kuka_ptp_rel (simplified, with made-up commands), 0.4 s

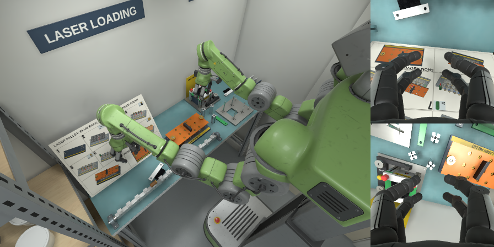R joints -16 21 72 26 105 165 10, 576 -57 162, 0 0 -100, -36 93 0, 40, tips 18 -28 147, 18 28 147, -18 28 147, -18 -28 147. L joints 26 16 69 32 108 161 -2, 533 425 127, -1 0 -100, -12 99 0, 40, tips 18 28 147, 18 -28 146, -18 -28 147, -18 27 146. Torso joints 691. Base. Camera 46 508 874, 48 -40 -78, -64 -77 0

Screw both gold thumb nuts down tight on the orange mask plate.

R: PTP_REL {A1 -0.01, A2 -0.05, A3 0.06, A4 0.00, A5 -0.01, A6 0.01, A7 -0.01}
R: GRIP(39.9)
L: PTP_REL {A1 0.63, A2 0.25, A3 -2.79, A4 2.40, A5 1.34, A6 -0.79, A7 1.87}
L: GRIP(40.0)
